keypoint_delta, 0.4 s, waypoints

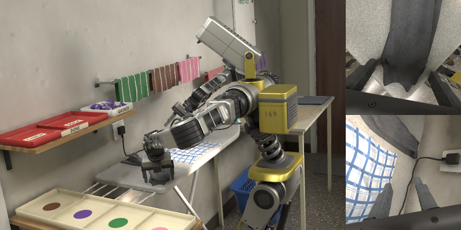R -64 505 1825, -74 67 -10, -66 -74 -9, 40. L -118 612 1474, -2 91 42, 100 0 5, 96. Base. Camera 1513, -2 24 97, 99 10 0

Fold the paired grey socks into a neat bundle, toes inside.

R500500500 L501502508499499499499499499 B500500500
